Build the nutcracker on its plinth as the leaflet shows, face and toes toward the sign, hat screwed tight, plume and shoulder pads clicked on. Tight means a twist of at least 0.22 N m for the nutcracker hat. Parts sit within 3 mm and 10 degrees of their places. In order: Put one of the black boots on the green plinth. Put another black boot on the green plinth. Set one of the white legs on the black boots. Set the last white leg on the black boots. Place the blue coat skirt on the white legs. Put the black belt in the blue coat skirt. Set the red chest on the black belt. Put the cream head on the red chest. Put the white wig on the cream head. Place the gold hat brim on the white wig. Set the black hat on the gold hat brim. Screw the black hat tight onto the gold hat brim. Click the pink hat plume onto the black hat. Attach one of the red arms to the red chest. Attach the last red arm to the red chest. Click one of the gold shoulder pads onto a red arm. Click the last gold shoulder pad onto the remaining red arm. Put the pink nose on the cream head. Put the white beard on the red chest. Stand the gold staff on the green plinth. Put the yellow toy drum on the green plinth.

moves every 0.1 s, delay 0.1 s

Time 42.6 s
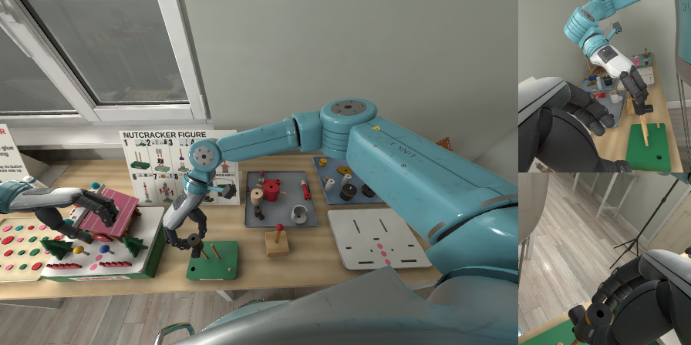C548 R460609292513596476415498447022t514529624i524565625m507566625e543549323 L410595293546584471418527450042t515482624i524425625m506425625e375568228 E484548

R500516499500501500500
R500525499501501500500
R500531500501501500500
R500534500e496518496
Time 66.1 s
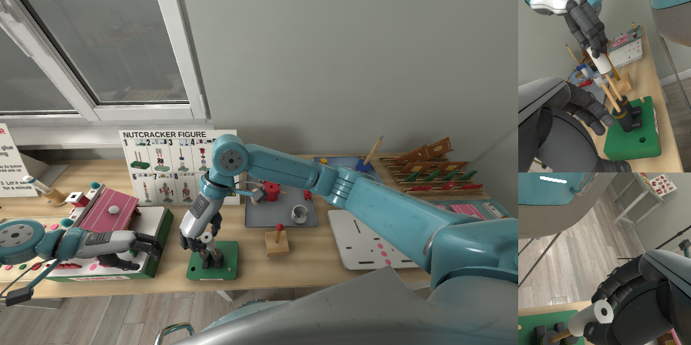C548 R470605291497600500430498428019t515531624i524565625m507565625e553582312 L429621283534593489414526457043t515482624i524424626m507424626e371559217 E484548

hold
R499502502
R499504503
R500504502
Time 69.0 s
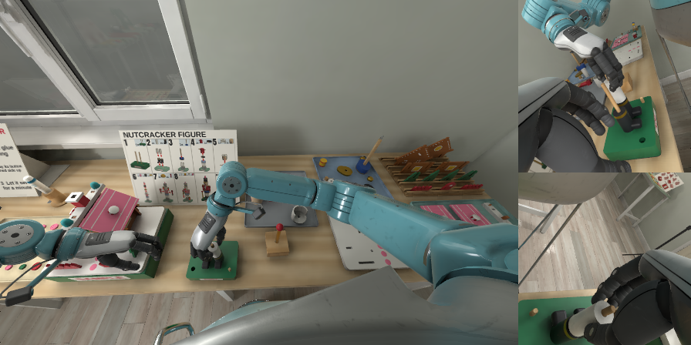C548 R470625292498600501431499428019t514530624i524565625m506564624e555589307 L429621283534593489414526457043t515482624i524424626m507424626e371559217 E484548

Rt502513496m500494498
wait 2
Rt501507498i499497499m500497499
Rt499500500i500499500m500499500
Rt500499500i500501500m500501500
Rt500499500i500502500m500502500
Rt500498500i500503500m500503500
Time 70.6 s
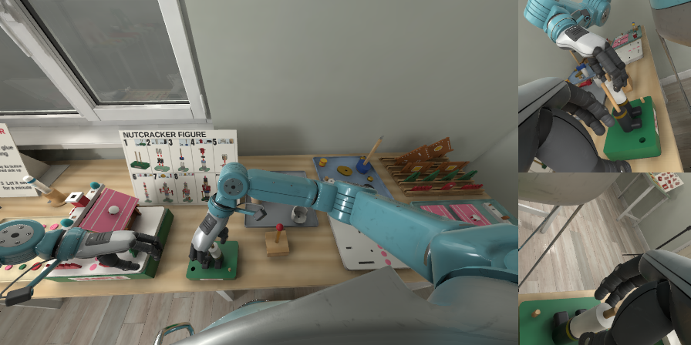C548 R471624291498600501431499428040t515519624i524574625m506575625e556589307 L429621283534593489414526457043t515482624i524424626m507424626e371559217 E484548

R529479498500510500500
R536482509499513500500t500499500i500501500m501501500
R540488522499515499500
R541493530499515499500
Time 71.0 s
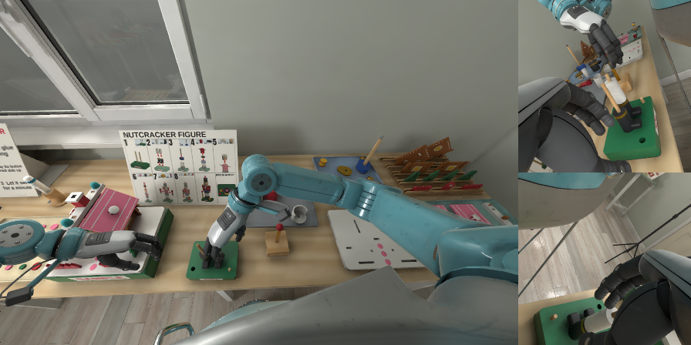C548 R484616292497600501421498439041t515519624i524575625m506575625e568588307 L429621283534593489414526457043t515482624i524424626m507424626e371559217 E484548

R540495533500515500500
R540496533500515500500
R540497533499515499500
R539498534499515499500
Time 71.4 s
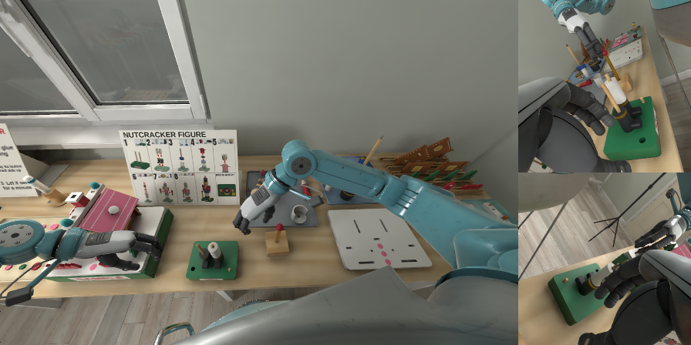C548 R501613306498600501409498459042t515518624i524575625m507575625e588583304 L429621283534593489414526457043t515482624i524424626m507424626e371559217 E484548

R538499534500515500500
R539501533500515500500
R540502533500515499500
R540503533500516499500
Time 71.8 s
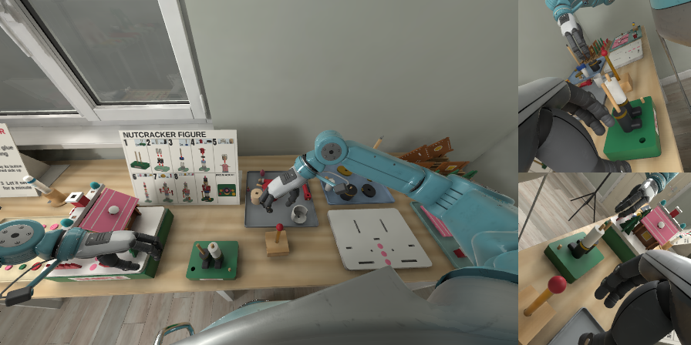C548 R518613321498600500402498480042t515518624i524575625m507576625e604576298 L429621283534593489414526457043t515482624i524424626m507424626e371559217 E484548

R540505532500516499500
R541506531500515500500
R541507531500515500500
R541508531500515499500
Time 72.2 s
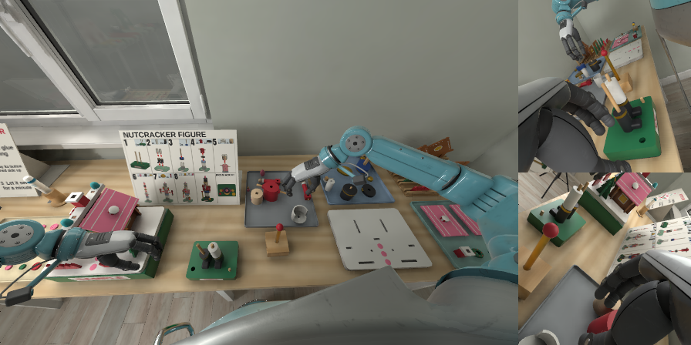C548 R536615335499600500400499503042t515518624i524575625m507576625e614570292 L429621283534593489414526457043t515482624i524424626m507424626e371559217 E484548

R541510531500515499500
R541511531500515500500
R541511530500516500500
R541511530500516499500
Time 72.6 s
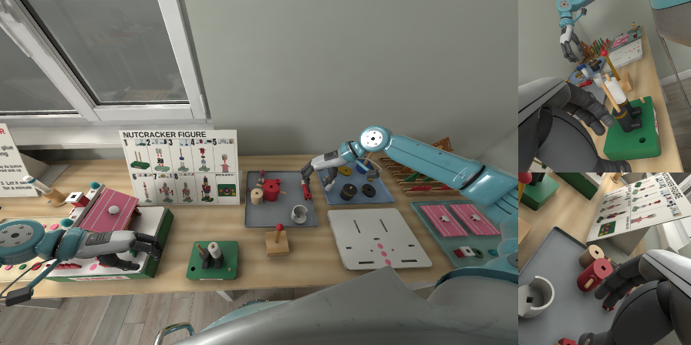C548 R553620348499600500403499526042t515518624i524575625m507576625e619565288 L429621283534593489414526457043t515482624i524424626m507424626e371559217 E484548

R541512530500515499500
R540514530501515499500
R538517529501515499500
R529523522500514499500
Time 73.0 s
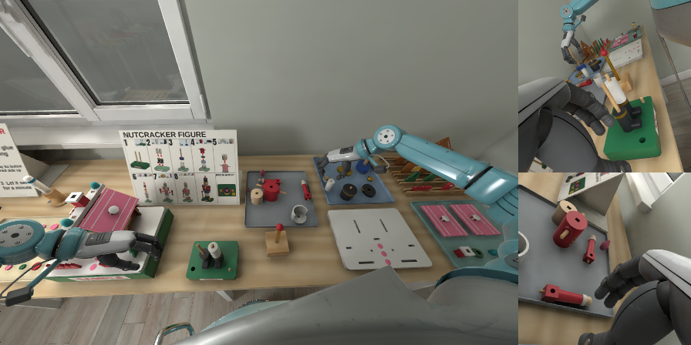C548 R571625361500600500412500547042t515518624i524575625m507576625e620565287 L429621283534593489414526457043t515482624i524424626m507424626e371559217 E484548

R515528512500511500500
R505524504500507499500
R501512501
hold
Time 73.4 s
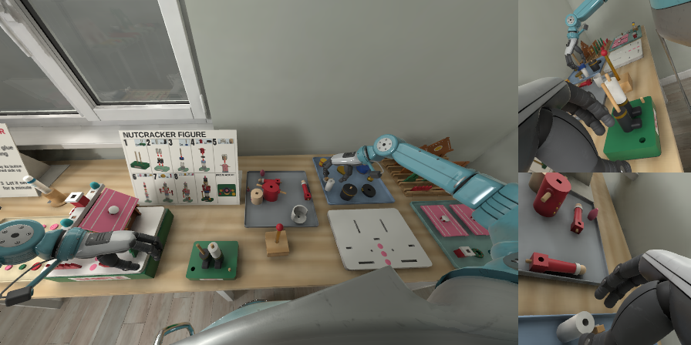C548 R577635366500600500419500559042t515518624i524575625m507576625e617570288 L429621283534593489414526457043t515482624i524424626m507424626e371559217 E484548

hold
hold
R499511500501500501500
R499522501
R499522501
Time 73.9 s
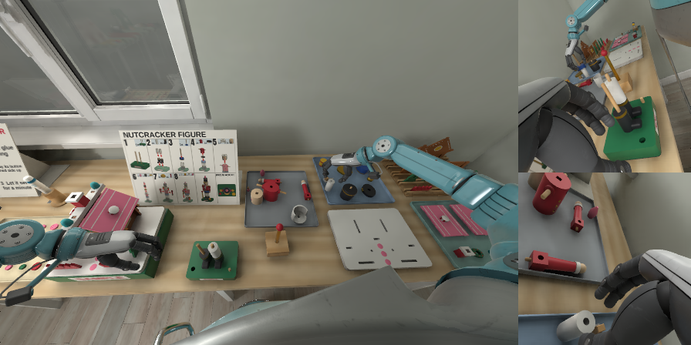C548 R577637366500600500419500559042t515518624i524575625m507576625e617571288 L429621283534593489414526457043t515482624i524424626m507424626e371559217 E484548

R500514500e496504503
R500507499
R500502500t500502500i500498500m500498500
R500501500t500508500i500492500m500492500
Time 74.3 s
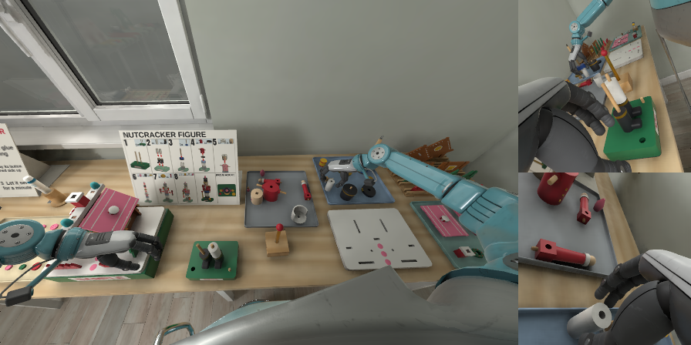C548 R577643366499600500419499559042t515518624i524575625m507576625e615574288 L429621283534593489414526457043t515482624i524424626m507424626e371559217 E484548

R500501501t500512500i500489500m500489500
Rt500511500i500489500m500489500
R500500500t501500500i499500500m499500500
Rt501504498i499499499m499499499
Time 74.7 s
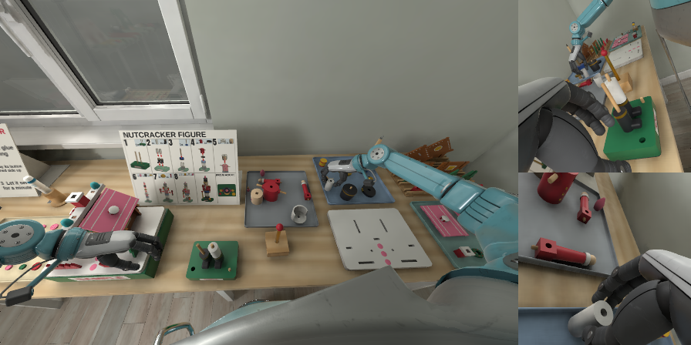C548 R577644367499600501419499559025t515527624i524567625m507567625e614574288 L429622283534593489414526457043t515482624i524424626m507424626e371559217 E484548

Rt501511497i499496499m500496498
R500497500t501515496i499492498m500492498
R500494500
R500490500
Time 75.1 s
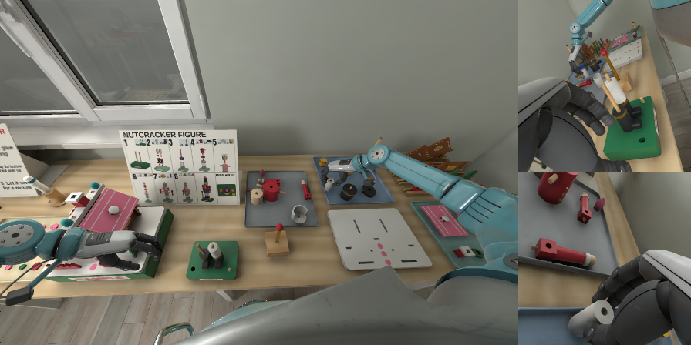C548 R577644367499600501419499559020t516530623i524565625m506565624e615574288 L429622283534593489414526457043t515482624i524424626m507424626e371559217 E484548

R500488500
R500487500
R500488500
R500492500
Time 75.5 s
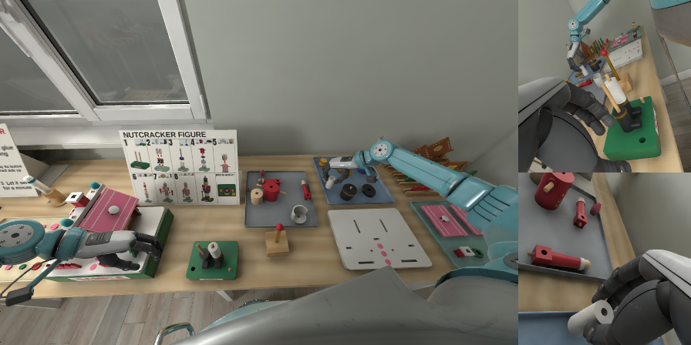C548 R577639367499600501419499559020t516530623i523565625m506565625e616572288 L429621283534593489414526457043t515482624i524424626m507424626e371559217 E484548

hold
hold
hold
R494490497500493500500
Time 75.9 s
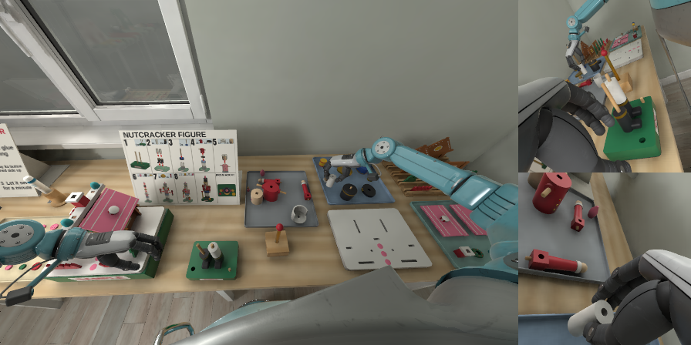C548 R577637367499600501419499559020t516530623i523565625m506565625e617571288 L429622283534593489414526457043t515482624i524424626m507424626e371559217 E484548

R486480492500486500500
R474478484500481500500
R463481477500477501500
R457483473500475501500
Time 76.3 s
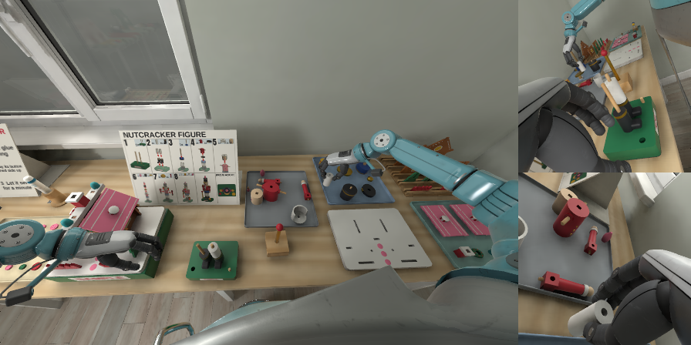C548 R571630363499600501410499544020t516530623i523565625m506564625e617569289 L429621283534593489414526457043t515482624i524424626m507424626e371559217 E484548

R456484472500475501500
R455486472500475501500
R455487472500475501500
R455487471500475501500
